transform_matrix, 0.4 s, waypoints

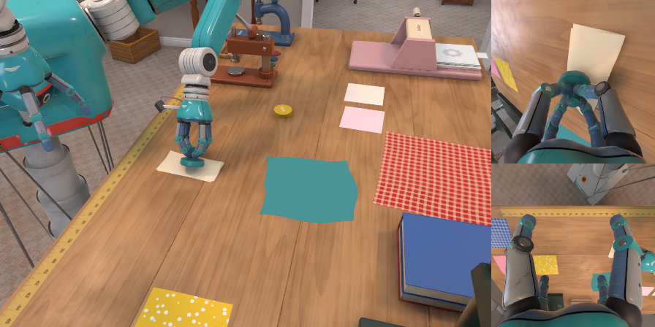R 416 44 269, 0 0 -100, 0 100 0, 126, tips 0 -73 123, 72 0 123, 0 72 123, -72 0 123. L 348 317 39, 43 -37 -82, -90 -17 -39, 7, tips 0 10 119, 9 0 120, 0 -11 120, -12 0 120. Camera 1066 78 625, -68 36 -64, 50 87 -4
right matrix: -1.000 0.000 -0.002 0.416 0.000 1.000 0.000 0.044 0.002 0.000 -1.000 0.269; gripper: 0.126; thumb: 0.000 -0.073 0.123; index: 0.072 0.000 0.123; middle: 0.000 0.072 0.123; ring: -0.072 0.000 0.123
left matrix: -0.007 -0.904 0.428 0.348 -0.914 -0.168 -0.370 0.317 0.406 -0.393 -0.825 0.039; gripper: 0.007; thumb: 0.000 0.010 0.119; index: 0.009 0.000 0.120; middle: 0.000 -0.011 0.120; ring: -0.012 0.000 0.120

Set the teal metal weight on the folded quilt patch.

right matrix: -1.000 -0.001 -0.001 0.416 -0.001 1.000 0.000 0.044 0.001 0.000 -1.000 0.269
left matrix: -0.005 -0.905 0.425 0.347 -0.914 -0.168 -0.369 0.317 0.406 -0.390 -0.826 0.036; gripper: 0.013; thumb: 0.000 0.013 0.119; index: 0.012 0.000 0.120; middle: 0.000 -0.014 0.120; ring: -0.015 0.000 0.120
